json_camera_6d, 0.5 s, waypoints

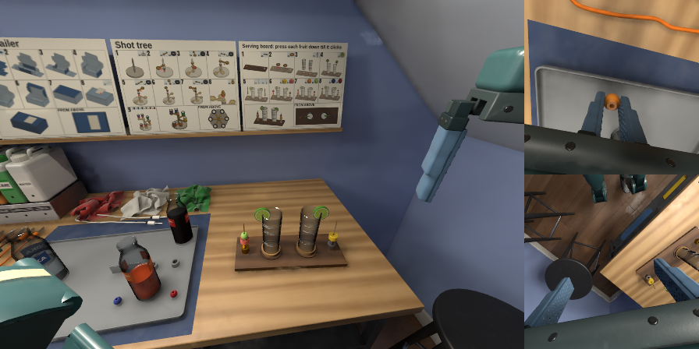R 225 26 177, 0 88 48, -90 -21 38, 110. L -651 279 460, 0 88 48, -13 -48 87, 20. Base. Head 26 29. Camera 513, 0 -88 -48
{"right": {"position": [0.225, 0.026, 0.177], "rotation": [-0.435, 0.431, -0.790, -0.900, -0.210, 0.381], "gripper": 0.110}, "left": {"position": [-0.651, 0.279, 0.460], "rotation": [-0.991, 0.062, -0.115, -0.130, -0.475, 0.870], "gripper": 0.020}, "base": [0.000, 0.000, 0.000], "head": [0.450, 0.499]}

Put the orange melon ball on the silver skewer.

{"right": {"position": [0.225, 0.026, 0.177], "rotation": [-0.435, 0.431, -0.790, -0.900, -0.210, 0.381], "gripper": 0.110}, "left": {"position": [-0.635, 0.156, 0.398], "rotation": [-0.991, 0.062, -0.115, -0.131, -0.475, 0.870], "gripper": 0.010}, "base": [0.000, 0.000, 0.000], "head": [0.449, 0.499]}
